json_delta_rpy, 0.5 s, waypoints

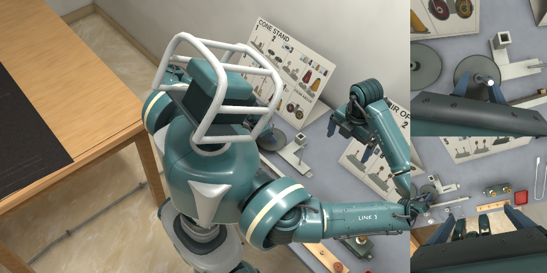R 386 -158 358, 0 0 -100, 0 -100 0, 110. L 436 174 49, 43 -20 -88, -39 -92 2, 39. Base. Camera -305 -487 1271, 34 53 -78, 79 -61 -6

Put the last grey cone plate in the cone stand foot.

{"right": {"position": {"x": -0.2, "y": 0.0, "z": 0.2}}, "left": {"position": {"x": -11.9, "y": 22.5, "z": 99.7}, "rotation": {"roll": 0.7, "pitch": 0.5, "yaw": -7.3}, "grip": 0.39}, "base": {"forward": -0.1, "left": 0.0, "turn_left": 0.0}}
